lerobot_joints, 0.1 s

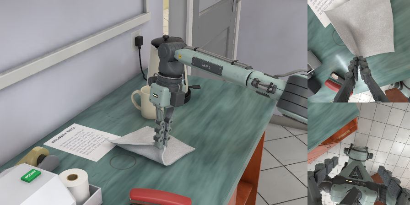R joints 153 15 -98 88 -29 102 -105, 332 27 259, 0 0 -100, 0 -100 0, 116. L joints 38 131 -42 92 112 -91 -1, 243 679 76, -6 15 -99, 40 -90 -16, 3. Torso joints 216. Camera -591 962 614, 86 -27 -43, -30 -95 -1
{"right_j1.pos": 153.3, "right_j2.pos": 15.3, "right_j3.pos": -98.2, "right_j4.pos": 87.9, "right_j5.pos": -29.3, "right_j6.pos": 101.5, "right_j7.pos": -105.5, "right_grip.pos": 100, "left_j1.pos": 37.6, "left_j2.pos": 131.2, "left_j3.pos": -42.4, "left_j4.pos": 92.4, "left_j5.pos": 112.4, "left_j6.pos": -91.1, "left_j7.pos": -0.8, "left_grip.pos": 3, "t1.pos": 215.9}

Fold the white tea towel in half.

{"right_j1.pos": 153.2, "right_j2.pos": 15.4, "right_j3.pos": -98.2, "right_j4.pos": 88.0, "right_j5.pos": -29.3, "right_j6.pos": 101.5, "right_j7.pos": -105.5, "right_grip.pos": 100, "left_j1.pos": 34.8, "left_j2.pos": 133.6, "left_j3.pos": -38.5, "left_j4.pos": 99.9, "left_j5.pos": 110.1, "left_j6.pos": -90.4, "left_j7.pos": 6.4, "left_grip.pos": 0, "t1.pos": 215.9}
